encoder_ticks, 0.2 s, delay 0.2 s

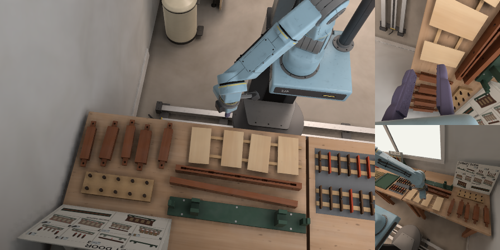R joints 18 26 -29 115 7 50 -16, 401 -286 213, 3 1 -100, 84 55 3, 32. Torso joints 593. Base. Camera 942 -327 1287, -40 -8 -91, -14 99 -2
2256,2342,1720,3354,2132,2616,1866,32,593,0,0,2048

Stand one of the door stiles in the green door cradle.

2166,2464,1717,3282,2246,2577,2087,32,593,0,0,2048
